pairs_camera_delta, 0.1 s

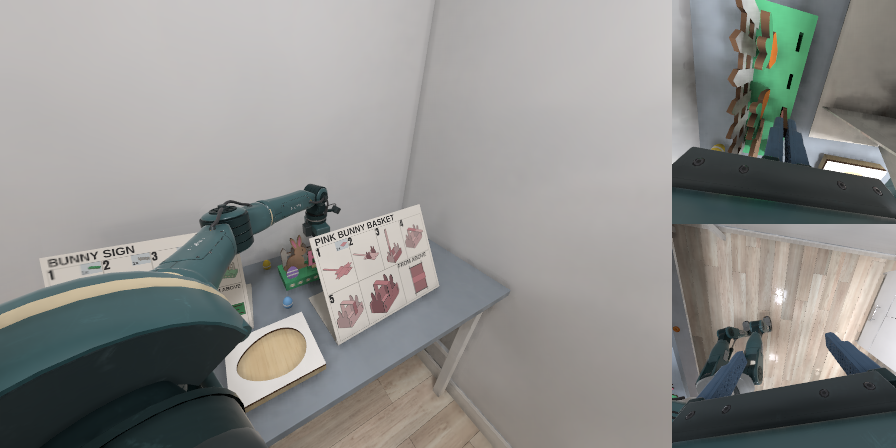R 458 234 -59, 0 87 50, 75 33 -57, 110. L -63 93 786, 0 87 50, 47 44 -77, 5. Base. Head 41 30. Camera 591, 0 -87 -50

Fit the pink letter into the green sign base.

R: position x=+0 y=+0 z=+0 | L: position x=+1 y=+4 z=+3 grip=-5 | head pan=-0.1 tilt=+0.0
